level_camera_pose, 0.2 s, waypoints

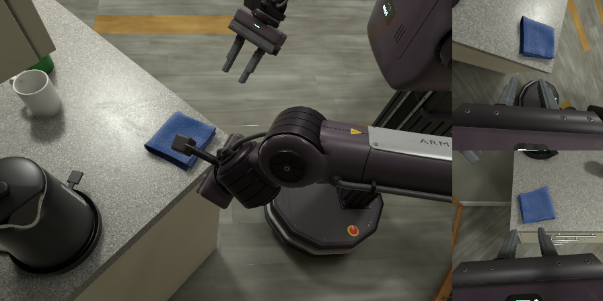R 47 540 525, -44 76 -47, -78 -7 62, 36. L 7 548 289, -20 85 49, 50 -34 80, 36. Camera 1613, 4 86 51, 100 -5 0
R512635381456576453422493562036 L502637322480585549550466580036

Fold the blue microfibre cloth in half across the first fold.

done
